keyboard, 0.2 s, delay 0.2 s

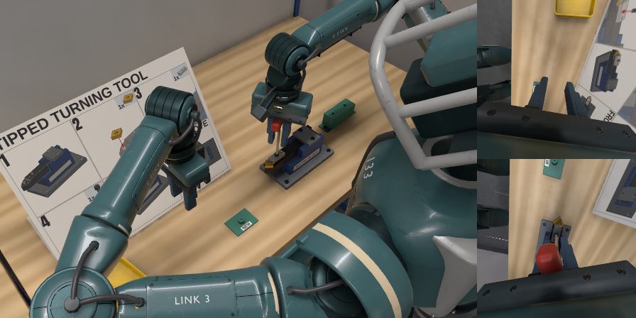R 88 653 654, 0 100 -1, -94 0 35, 17. L -96 635 487, 0 100 0, -67 0 74, 32. Base. Camera 785, 0 74 67, 100 -1 0

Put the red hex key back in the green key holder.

R> d26 r3 w32 q9 x17
